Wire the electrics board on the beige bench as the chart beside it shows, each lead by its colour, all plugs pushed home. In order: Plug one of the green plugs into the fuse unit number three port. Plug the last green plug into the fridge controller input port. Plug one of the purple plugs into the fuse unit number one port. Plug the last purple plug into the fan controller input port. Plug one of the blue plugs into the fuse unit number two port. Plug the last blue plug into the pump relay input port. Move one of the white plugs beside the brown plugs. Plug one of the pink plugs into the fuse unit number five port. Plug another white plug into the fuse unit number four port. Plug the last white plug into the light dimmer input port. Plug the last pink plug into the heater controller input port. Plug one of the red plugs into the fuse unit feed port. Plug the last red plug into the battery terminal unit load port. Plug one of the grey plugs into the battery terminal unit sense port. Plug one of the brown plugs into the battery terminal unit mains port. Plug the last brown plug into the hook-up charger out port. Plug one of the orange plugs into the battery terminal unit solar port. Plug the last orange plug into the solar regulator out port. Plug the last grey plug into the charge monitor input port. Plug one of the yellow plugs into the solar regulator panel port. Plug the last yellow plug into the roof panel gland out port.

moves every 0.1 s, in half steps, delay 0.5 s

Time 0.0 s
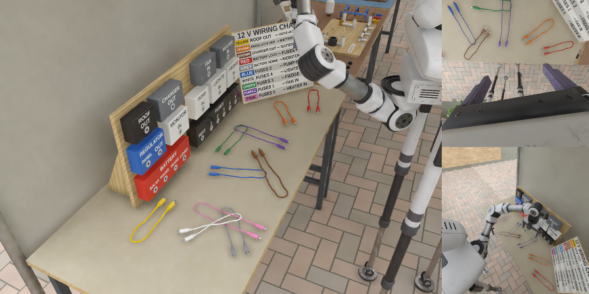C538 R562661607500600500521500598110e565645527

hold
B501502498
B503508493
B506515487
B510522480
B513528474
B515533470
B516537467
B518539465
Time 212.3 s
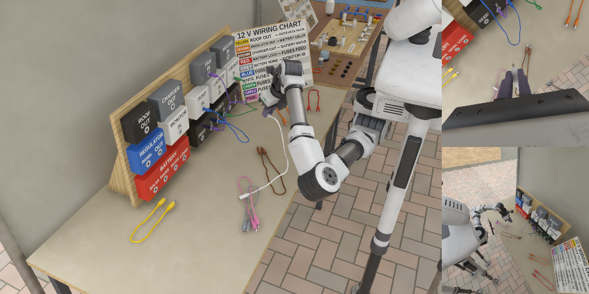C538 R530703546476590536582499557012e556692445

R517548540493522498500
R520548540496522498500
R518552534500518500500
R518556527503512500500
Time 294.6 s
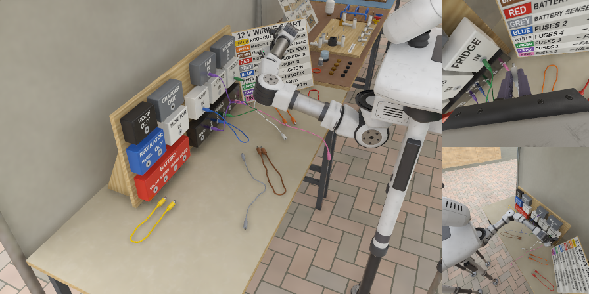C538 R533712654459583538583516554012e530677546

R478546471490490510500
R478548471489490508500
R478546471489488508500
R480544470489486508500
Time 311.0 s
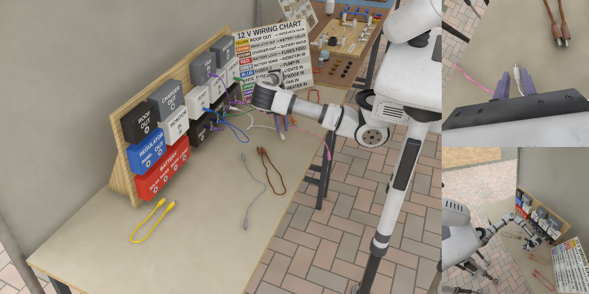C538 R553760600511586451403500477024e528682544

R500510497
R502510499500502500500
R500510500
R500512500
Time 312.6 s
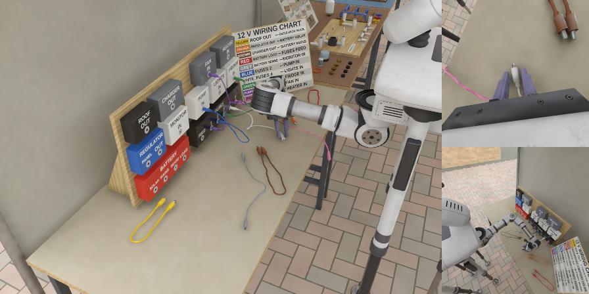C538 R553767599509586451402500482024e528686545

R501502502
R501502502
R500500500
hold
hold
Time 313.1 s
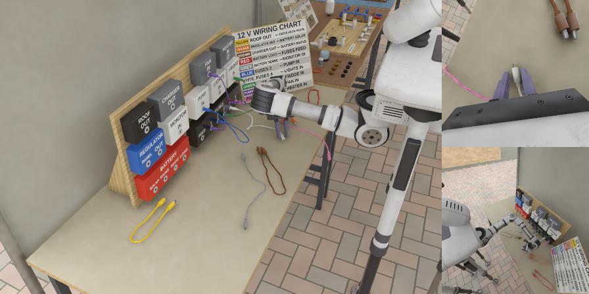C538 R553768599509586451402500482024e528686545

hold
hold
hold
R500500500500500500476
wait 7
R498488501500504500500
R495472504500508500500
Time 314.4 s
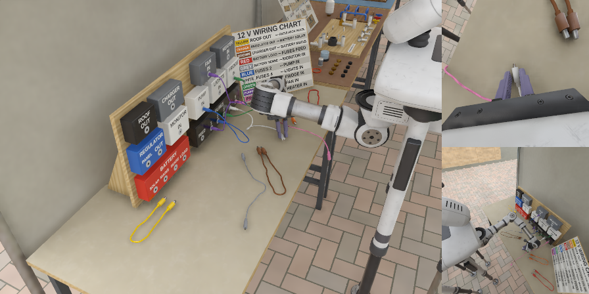C538 R553768599509586451402500482013e528686545

R494454505502512499500
R494444505500516500500
R492444503500522500500
R492450503500528500500
R488458501500532500500
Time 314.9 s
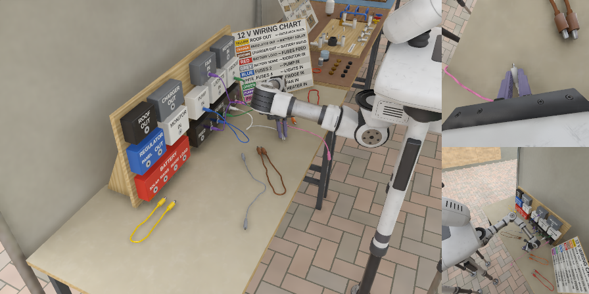C538 R553767599508586450401500483012e528685545

R486466501500534500500
R487470502502534499500
R488468501503534500500
R488470501501534502500
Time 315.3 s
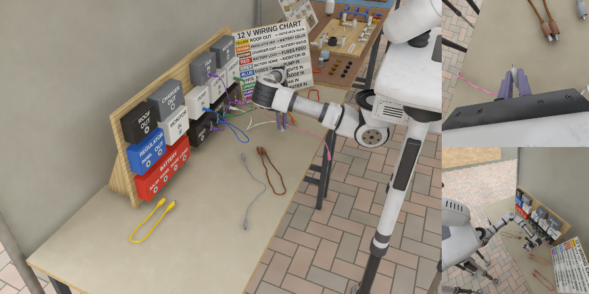C538 R552756600502587450400500496012e529679545

R487470502500534500500
R487470502502534499500
R487470502502534499500
R487468502500534500500e502472489
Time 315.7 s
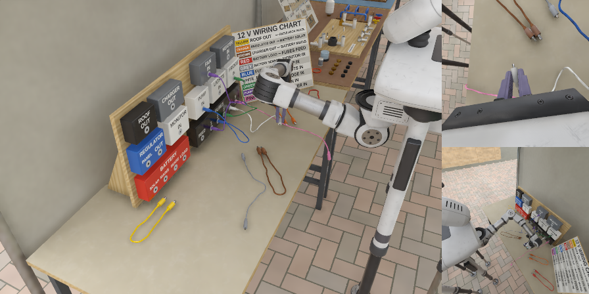C538 R549748600491587452402501520012e530674545

R487468502500534500500
R487470502502534499500
R487472502502534499500
R484470502499532498500
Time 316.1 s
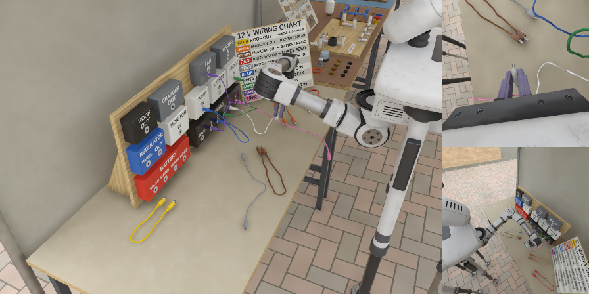C538 R547741601479588457411500545012e531669542

R482472503498532497500
R481474504498534497500
R479476508496534498500
R479474508494534499500
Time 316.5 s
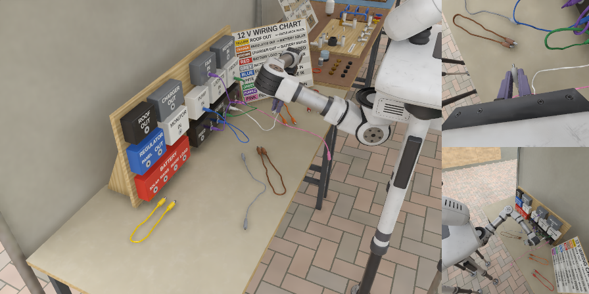C538 R544734601469588465425500566012e531664539

R480474507496534498500
R481474504496534498500
R481476504494534499500
R480476507494532499500
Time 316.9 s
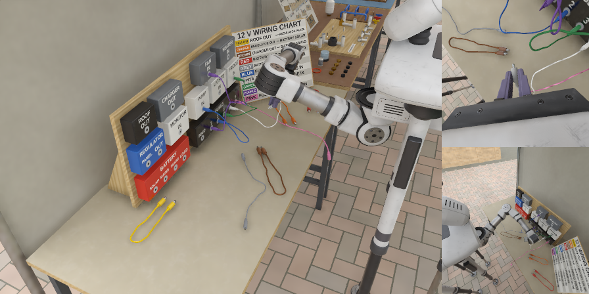C538 R540728602463589472444502583012e531661535

R480476507494532499500
R480476507494534499500
R480476507494534499500
R479476508494534499500
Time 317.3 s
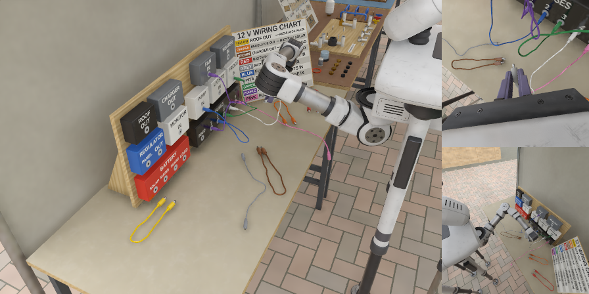C538 R536723604458588479467506594012e532659531

R473480508494534502500e497504480
R459490508493532500500e485532484
R446500511491532502500e482542489
R437508512490532503500
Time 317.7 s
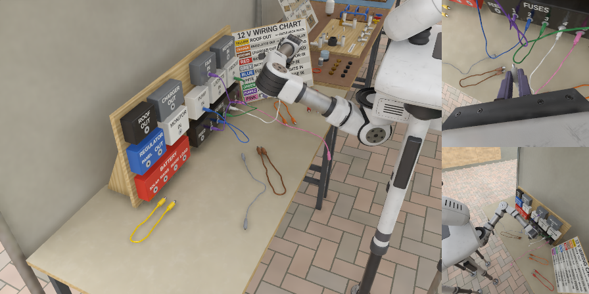C538 R531718605454588487492511599012e532657527

R435510514491530504500
R438510514491528504500
R441512514492524503500
R444520519494516502500
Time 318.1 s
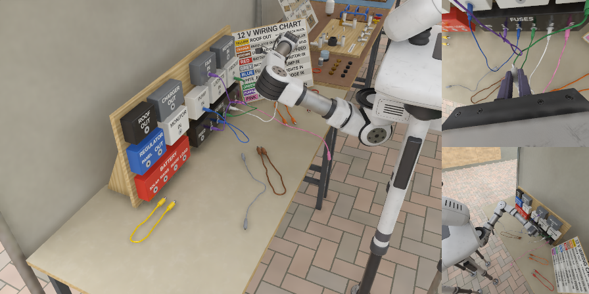C538 R524714607452587495519516597012e529662522

R448528521
R462526519501502502500
R472518513
R486508505
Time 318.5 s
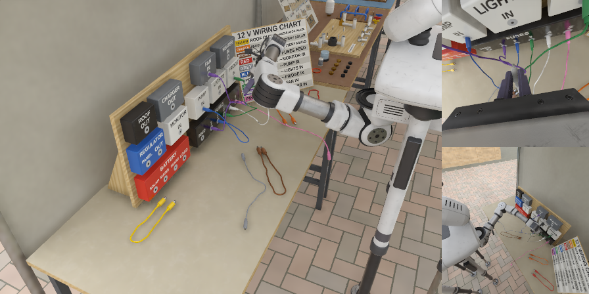C538 R510716610449586500540524589012e528665521

R497502502
hold
R500500500
hold
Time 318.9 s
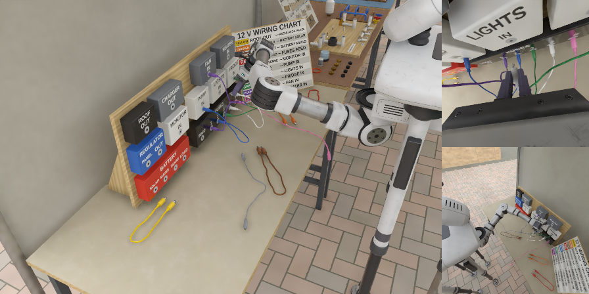C538 R501720614448586501544526586012e527668523

R496500501
R492500503
R492502506
R492502506
R489502506
R488500504
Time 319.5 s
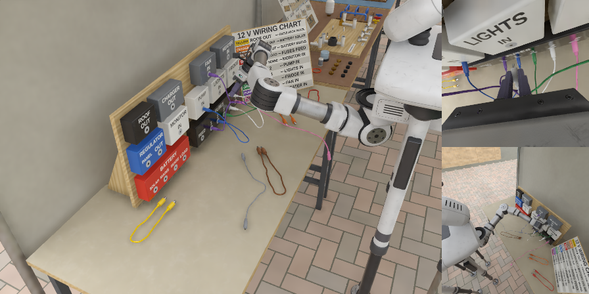C538 R499722615448585501544525586012e527669524

R489500506
R491500504
R491502504
R489502506
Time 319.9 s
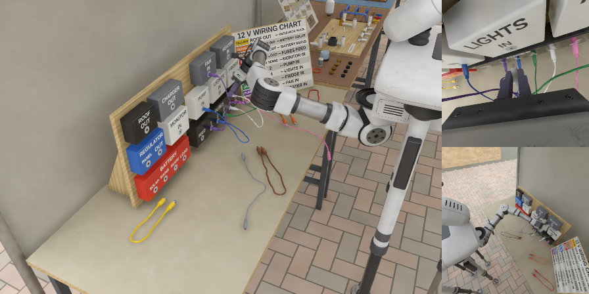C538 R497722616448585501544526586012e527669525

R490500507
R494500505
hold
hold
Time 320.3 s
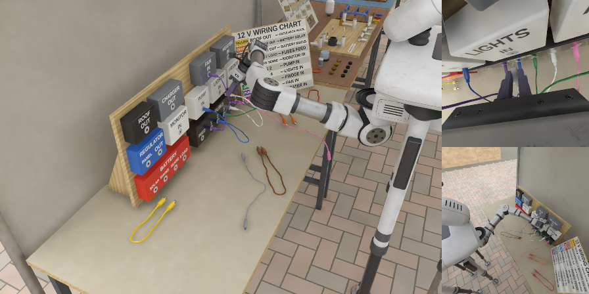C538 R495722617448585501544525586012e527669526

R500500500
R498500501
R497500502
R495502504
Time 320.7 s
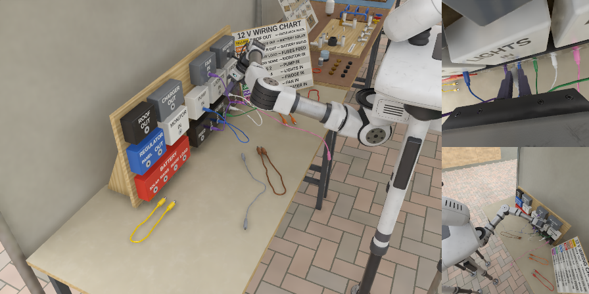C538 R493722618448585501544525586012e527670527

R495502504
R497500502
R497500502
R497500502
R496500501
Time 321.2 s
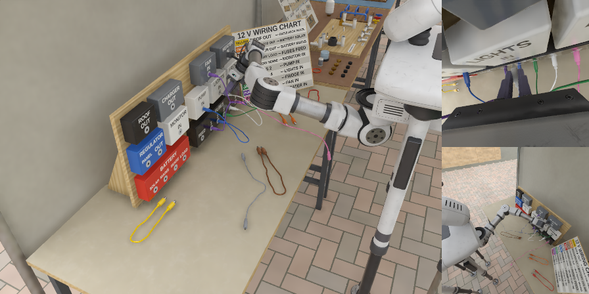C538 R492722619448585501544525586012e527670528

hold
R498500501
R500500503
R498500504
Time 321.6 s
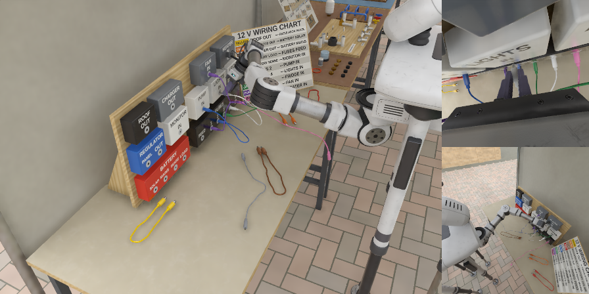C538 R492722619448585501544525586012e527670528

hold
R497500500
R497500500
hold
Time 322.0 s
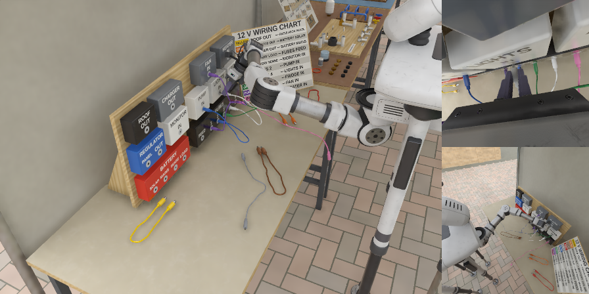C538 R491722620448585501544525586012e527670529

R497500502
hold
R500500500
hold
hold
